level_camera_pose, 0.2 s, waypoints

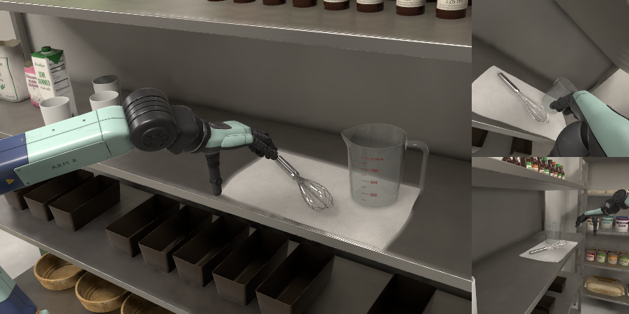R -29 487 883, 25 95 19, 76 -31 57, 96, tips 15 -13 123, 21 102 125, 4 106 125, -13 107 121, -27 101 104. Camera 640, -4 46 89, 100 8 0
R493622471525595519576469557096t500500500i500500500m500500500r500500500l500500500

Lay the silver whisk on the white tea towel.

R493622470525595518576469558096t500501500i500503499l499503498
